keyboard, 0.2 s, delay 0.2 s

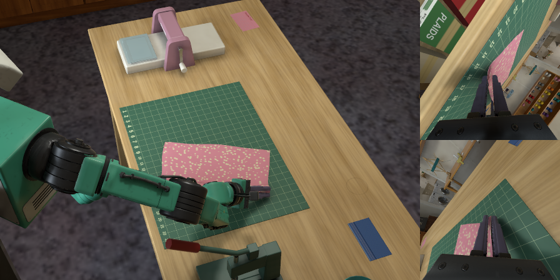R 174 1311 993, 70 54 46, -8 70 -71, 8. L -141 1313 1030, 70 54 47, 8 -71 70, 10. Camera 1342, 0 74 68, 100 0 0

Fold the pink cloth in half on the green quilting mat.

R> a1 r19 s13 k4 z39 L> a2 r18 s14 k4 z36
